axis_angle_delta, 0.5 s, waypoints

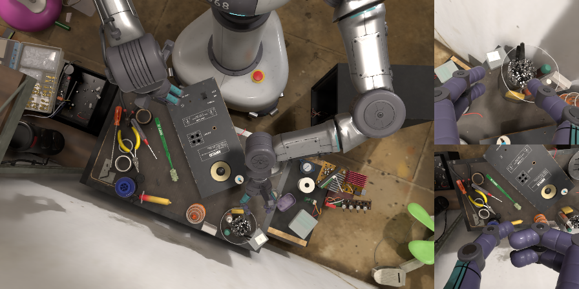R 322 -47 379, 0 0 -100, 0 100 0, 0, tips 0 0 96, 8 7 72, -8 7 72. L 458 213 171, 66 30 -68, 50 -86 11, 33, tips 0 22 96, 8 -22 97, -8 -22 97. Camera 417 100 989, -8 -3 -100, -36 93 0

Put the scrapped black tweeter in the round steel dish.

right position: 0.0 0.0 0.0; thumb: 0.0 0.0 0.0; index: 0.0 0.0 0.0; middle: 0.0 0.0 0.0
left position: -2.7 1.5 -2.1; rotation: -0.41 0.58 0.70 16.6; gripper: 4.2; thumb: 0.0 0.3 0.0; index: 0.0 -0.4 0.0; middle: 0.0 -0.3 0.0
